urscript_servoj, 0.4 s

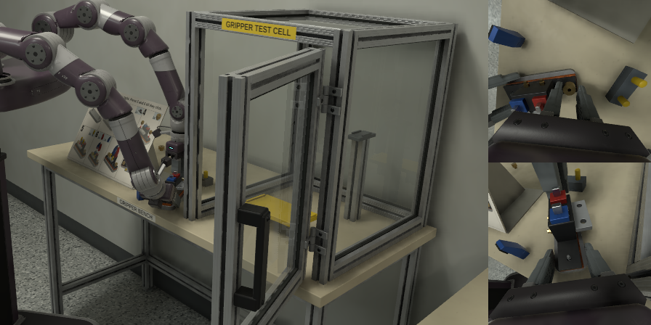R joints -3 96 14 49 81 52 27, 499 6 20, 6 79 -61, 100 -8 0, 58. L joints -8 69 24 61 -1 26 -15, 508 124 63, -2 1 -100, 40 92 0, 29. Torso joints 901. Base. Camera 965 -1600 711, -13 94 -32, 99 16 4
servoj([-0.0468, 1.6795, 0.2480, 0.8496, 1.4125, 0.9152, 0.4640]) # right
rq_move(99) # right
servoj([-0.1481, 1.2109, 0.4125, 1.0712, -0.0130, 0.4608, -0.2549]) # left
rq_move(177) # left
set_torso([0.901])
set_base([0.000, 0.000, 0.0000])

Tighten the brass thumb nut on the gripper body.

servoj([-0.0475, 1.6799, 0.2472, 0.8497, 1.4112, 0.9151, 0.4670]) # right
rq_move(146) # right
servoj([-0.1405, 1.2102, 0.4146, 1.0687, 0.0214, 0.4621, 0.6469]) # left
set_base([0.000, 0.000, 0.0002])
